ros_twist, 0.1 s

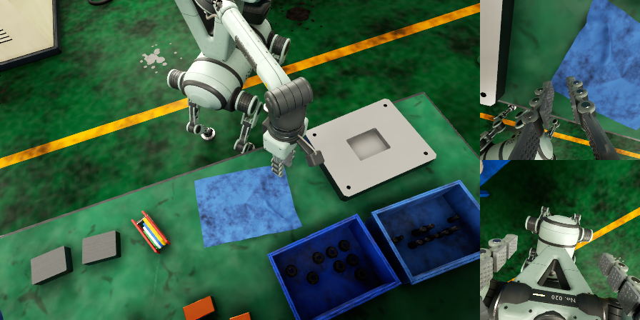R 332 28 1087, 0 0 -100, 0 -100 0, 116. L 607 515 922, 1 1 -100, 97 -22 1, 22. Camera 897 611 1544, -37 -28 -89, -44 89 -9

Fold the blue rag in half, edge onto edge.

right_twist: {linear: {x: 0.000, y: 0.000, z: 0.000}, angular: {x: 0.00, y: 0.00, z: 0.00}}
right_gripper: {position: 0.116}
left_twist: {linear: {x: -0.044, y: -0.041, z: -0.002}, angular: {x: -0.01, y: -0.01, z: 0.17}}
left_gripper: {position: 0.022}
